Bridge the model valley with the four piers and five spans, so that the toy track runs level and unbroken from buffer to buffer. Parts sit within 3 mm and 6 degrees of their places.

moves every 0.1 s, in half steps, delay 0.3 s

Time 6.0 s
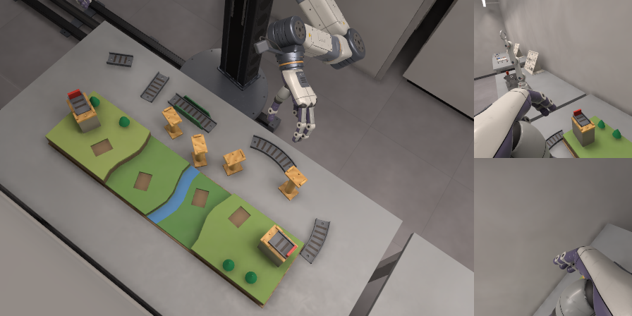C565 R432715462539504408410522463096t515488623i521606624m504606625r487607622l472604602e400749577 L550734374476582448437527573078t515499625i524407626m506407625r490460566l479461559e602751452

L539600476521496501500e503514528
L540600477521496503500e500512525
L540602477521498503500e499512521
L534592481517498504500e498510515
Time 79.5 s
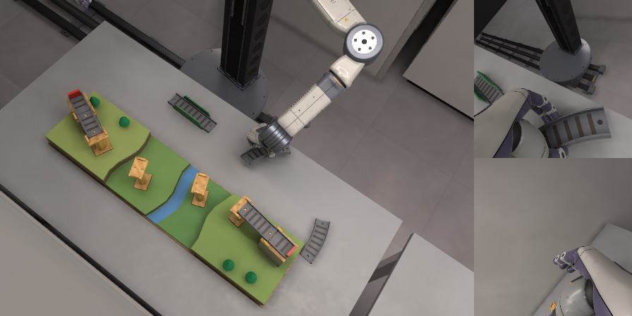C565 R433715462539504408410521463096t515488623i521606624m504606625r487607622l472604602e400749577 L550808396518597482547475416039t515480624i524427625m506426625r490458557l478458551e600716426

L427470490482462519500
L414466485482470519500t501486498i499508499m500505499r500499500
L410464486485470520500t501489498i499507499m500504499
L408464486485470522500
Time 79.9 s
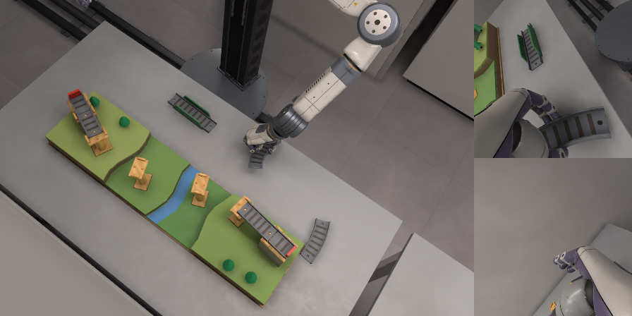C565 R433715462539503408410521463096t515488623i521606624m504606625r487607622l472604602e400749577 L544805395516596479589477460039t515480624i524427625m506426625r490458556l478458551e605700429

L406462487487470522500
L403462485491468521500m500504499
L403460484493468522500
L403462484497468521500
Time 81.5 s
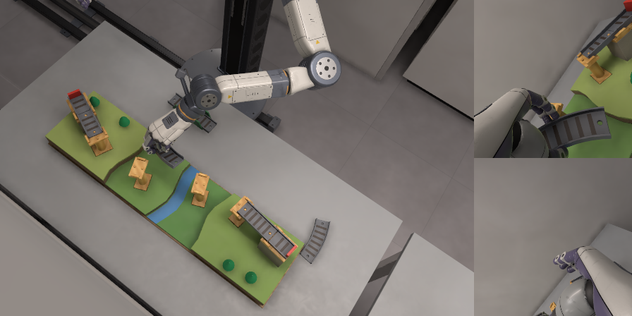C565 R433715462539504408410522463096t515488623i521606624m504606625r487607622l472604602e400749577 L468776382488598485586518548039t515480624i523426626m506426625r490457556l478458551e577739422

L421490483527474508500t501487498i500508499m500505499
L421506483527474508500t501488498i500507499m500504500
L428522485524476504500t501487497i499508498m500505499
L441532488519480503500t501485497i499509498m500506498
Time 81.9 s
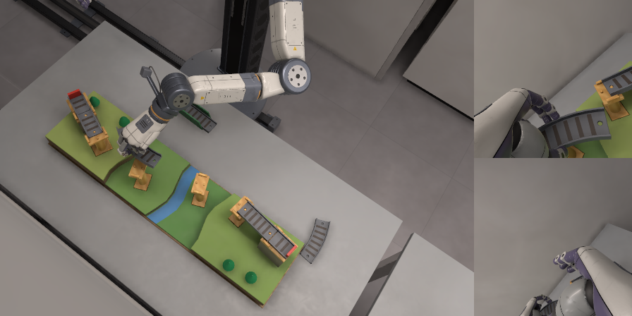C565 R432715462539504408410522463096t515488623i521606624m504606625r487607622l472604602e400749577 L451770379483598499574513566039t515480624i524426626m507426625r490457556l478458551e557744420

L463528491513486503500t502483497i499510498m499507498
L483514496
hold
L502500501t501488498i499507499m500504499
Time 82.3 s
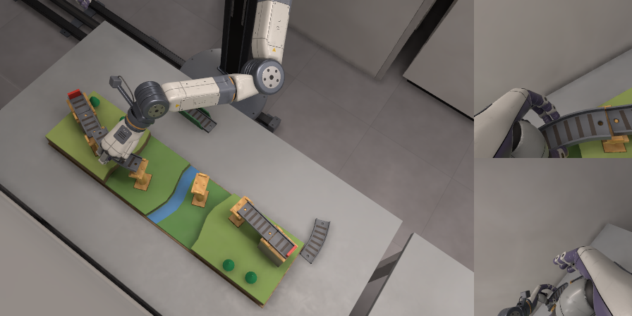C565 R432715462539504408410522463096t515488623i521606624m504606625r487607622l472604602e400749577 L438775376479597513562503579039t514480624i524427625m507426625r490457556l478458551e539746421

hold
L500502500
L500508500500498498500m500504499
L500514502501496496500
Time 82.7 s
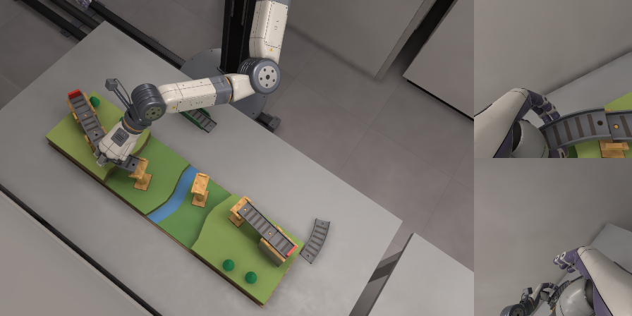C565 R433715462539504408410522463096t515488623i521606624m504606625r487607622l472604602e400749577 L437776376478597514561503579039t514480624i524426625m506426625r490457556l478458551e537747422

L501516504
L499514502
L500514500
L500514500
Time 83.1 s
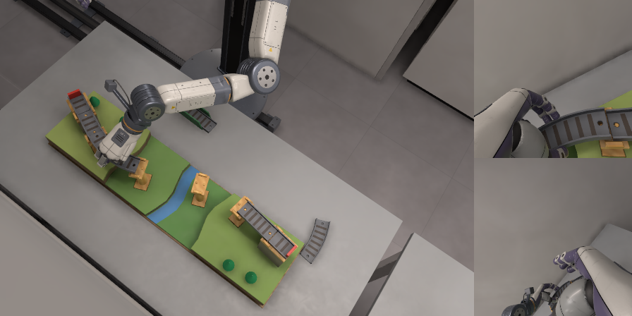C565 R432715462539504408410522463096t515488623i521606624m504606625r487607622l472604602e400749577 L437778376479597513559502581039t514480624i524426625m506426625r490457556l478458551e537747422

L500510500
hold
hold
Lt501494499i499504499m500502499
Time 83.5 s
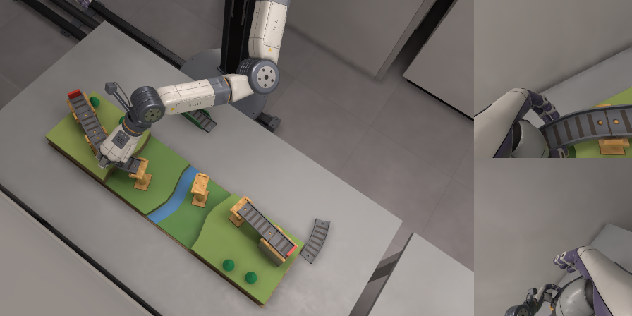C565 R432715462539504408410522463096t515488623i521606624m504606625r487607622l472604602e400749577 L436781377479597514559501581039t515480624i524426626m506426625r490457556l478458551e536748423

Lt500501500i500501500m500501500
Lt500502500i500498500m500498500
Lt500504500i500496500m500496500
Lt500510500i500489500m500489500r500501502l500501501
Lt500514500i500485500m500486500r500503503l501503503
Lt500511500i500489500m500490500r500502506l500501504
Lr500501504l500501503
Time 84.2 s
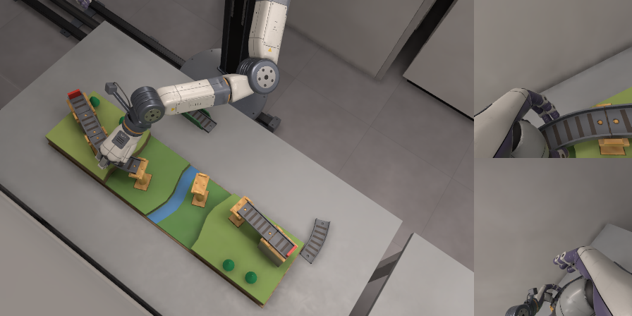C565 R432715462539504408410522463096t515488623i521606624m504606625r487607622l472604602e400749577 L437781377479597513559501581044t515483624i524424626m507424625r490457556l478458551e536748423

Lr500500503l501500506
L500500500r500500502
L505490505498500500500r500500502
L512474514496500501500r500500502
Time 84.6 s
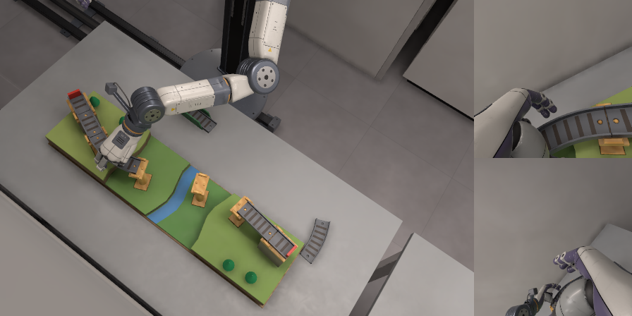C565 R432715462539504408410522463096t515488623i521606624m504606625r487607622l472604602e400749577 L437781377479597513559501581070t515496624i524411626m507411625r490460561l478460554e536748423

L528456530492498502500r500500502e543496491
L548446550488498501500r500500502
L565456568484500502500
L573480576484500504500
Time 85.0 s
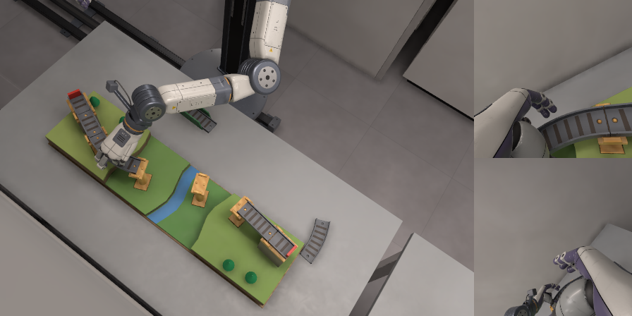C565 R432715462539504408410522463096t515488623i521606624m504606625r487607622l472604602e400749577 L438777378479597512559503581071t515496624i524410626m507411625r490460564l479460559e540748422

L576512578486502503500
L573538574490502502500
L570554571494502501500
L567558569497502503500
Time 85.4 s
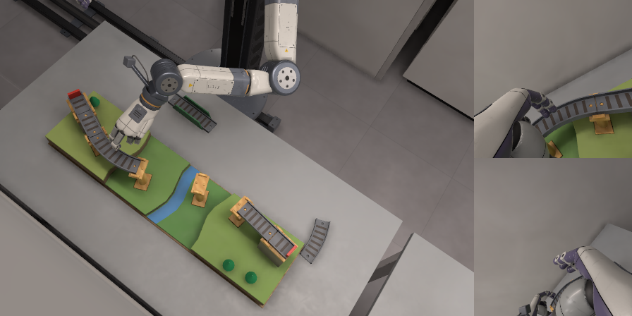C565 R433715462539503408410521462096t515488623i521606624m504606625r487607622l472604602e400749577 L449770389477597502558512580071t515496624i524410626m507411625r490460566l479460559e554749423

L567558569501502504500
L569558569505502505500e586492536
L569558567507502504500e583482534
L569558567509504504500
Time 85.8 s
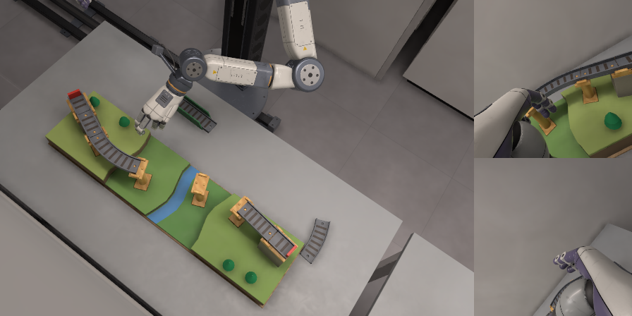C565 R432715462539504408410522462096t515488623i521606624m504606625r487607622l472604602e400749577 L463779404475597497559518579071t515496624i524410626m507411625r490460566l479460559e572753430

L569560567514504505500
L566560566516504506500
L558556557514504505500
L547554546511504503500
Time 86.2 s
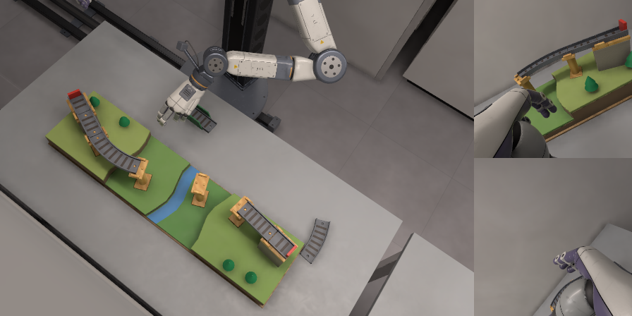C565 R433715462539504408410521462096t515488623i521606624m504606625r487607622l472604602e400749577 L477791418472596501559517579071t515496624i524410626m507411625r490460566l479460559e589750437

L530540527507502502500
L513520511
L503506503502500500500
hold
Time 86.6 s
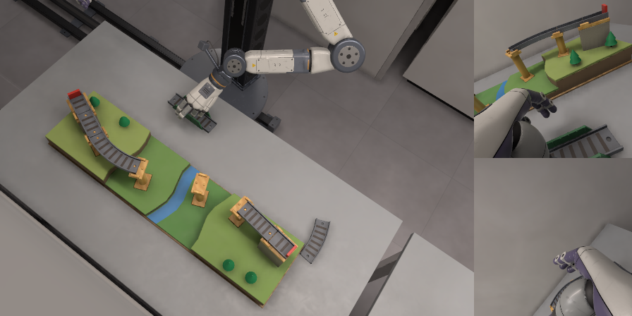C565 R433715462539504408410521463096t515488623i521606624m504606625r487607622l472604602e400749577 L489804431468594511561511578071t515496624i524410626m507411625r490460566l479460559e602745445

hold
L500514498
L500530498t501494500i500502500m500503500
L500536498t500497500m500502500
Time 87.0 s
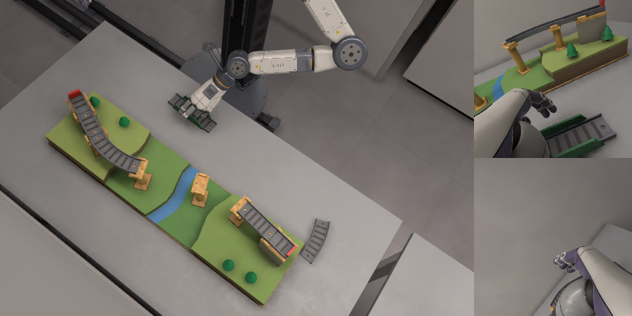C565 R432715462539504408410522463096t515488623i521606624m504606625r487607622l472604602e400749577 L490805431468594512561511578071t515496624i524410626m507411625r490460566l479460559e603745446

L500528500t501493500i500503500m500503500
L502516500t500501500i500501500m499500500
Lm500499500
L500502500m500499500
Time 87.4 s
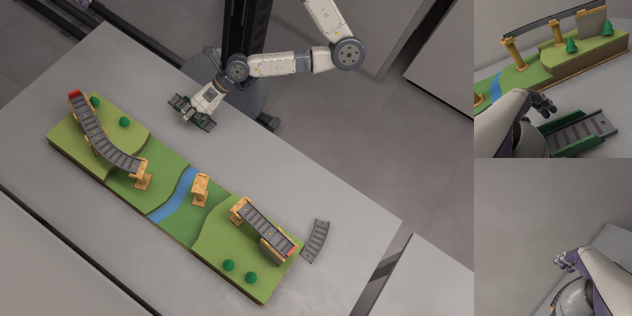C565 R432715462539504408410522463096t515488623i521606624m504606625r487607622l472604602e400749577 L490810431468594512561510578066t515493624i524412626m507413625r490460566l479460559e602748447

hold
hold
Lt500488500i500511500m500512500
hold
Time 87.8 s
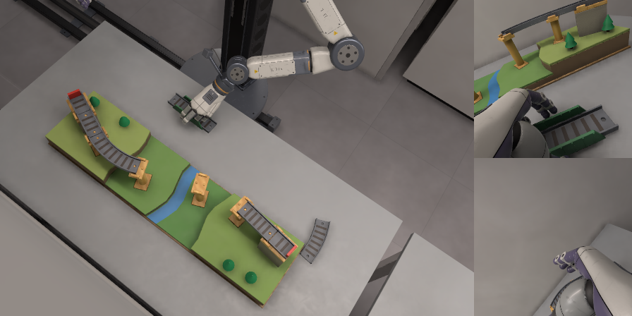C565 R433715462539504408410522463096t515488623i521606624m504606625r487607622l472604602e400749577 L490812431468594512561510578066t515493624i524413626m506413625r490460566l479460559e602749448

Lt500489500i500511500m500511500
Lt500497500i500501500m500501500
Lt501490499i499502500m500503499r500500498l500500498
Lt501483497i499505499m500505498r500500497
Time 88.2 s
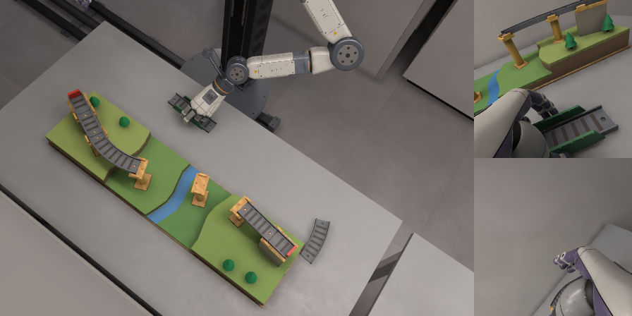C565 R432715462539504408410522463096t515488623i521606624m504606625r487607622l472604602e400749577 L490812431468594512561510578050t515486625i524421626m506421625r490460566l479460559e602749448

L499490494t501483497i499507499m500507498l500500497
L498472484498498499500t501482497i500510498m500510498r500500497e497486480
L493452465493492496500t501483497i500511498r500500497l501499498e493484473
L487440441488488495500l501499498e484486469
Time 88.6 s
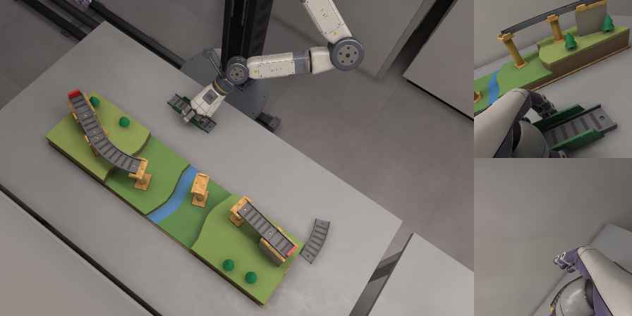C565 R432715462539504408410522463096t515488623i521606624m504606625r487607622l472604602e400749577 L490812431468594512561510578047t515483624i523421626m506421625r490460563l479460557e602749448

L483436424488484495500i499509499r500500497l501499498
L483438418488484495500
L482438414488482495500t501482497r500499497l500500498
L485440415489484497500
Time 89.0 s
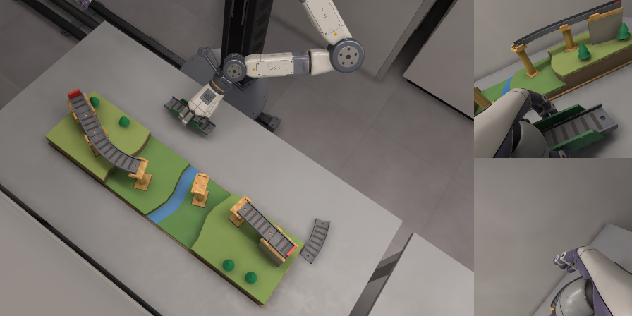C565 R433715462539503408410521463096t515488623i521606624m504606625r487607622l472604602e400749577 L489802422470595505557513581047t515484624i524422625m507422625r490460560l479460555e600746444

L483442416491484498500l500500498
L484442413494484500500
L482442414499484502500m499509498r500499499l500499498
L484440413501484504500
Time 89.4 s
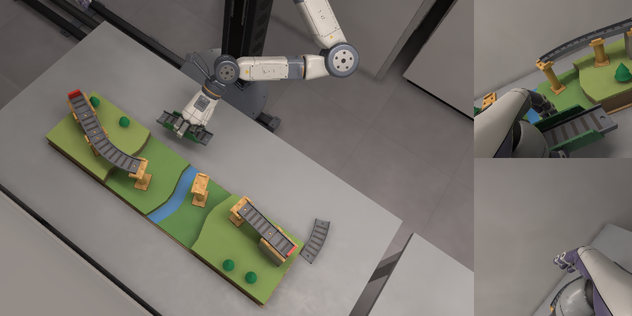C565 R432715462539504408410522463096t515488623i521606624m504606625r487607622l472604602e400749577 L485790404473596495548518586047t515484624i524422625m507422625r490459558l479459553e594746438

L484440411503484505500
L484440411505486505500r499499499e460486465
L484450411510486508500
L484464405513486509500
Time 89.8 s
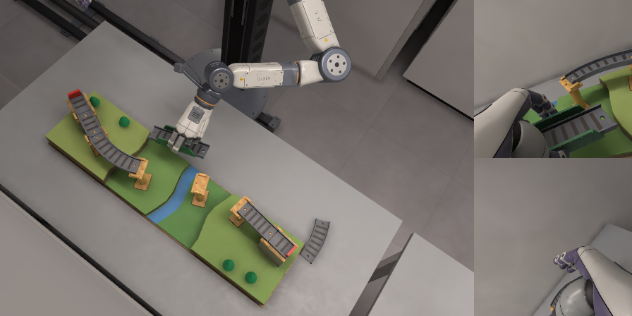C565 R432715462539504408410522463096t515488623i521606624m504606625r487607622l472604602e400749577 L482778387472596491537519591047t515484624i524422625m506422625r490458557l478458551e587745432

L486490415512488507500
L489518433508490506500
L494530460505494505500
L497520482
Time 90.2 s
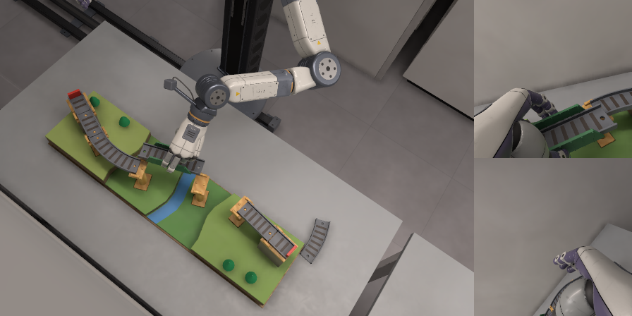C565 R432715462539504408410522463096t515488623i521606624m504606625r487607622l472604602e400749577 L478770368468595496527513595047t515484624i524422625m506422625r490458556l478458551e578743425

L499504496500498500500
hold
hold
L501508504
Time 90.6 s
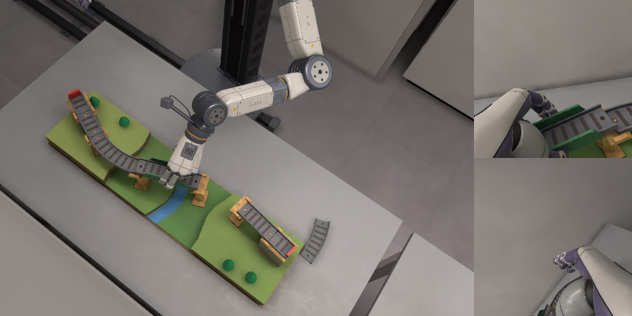C565 R432715462539504408410522463096t515488623i521606624m504606625r487607622l472604602e400749577 L477774361466594498524510597047t515484624i524422625m506422625r490458556l478458551e573745424

L501514506500500498500
L501516506
L500514502
L500516500
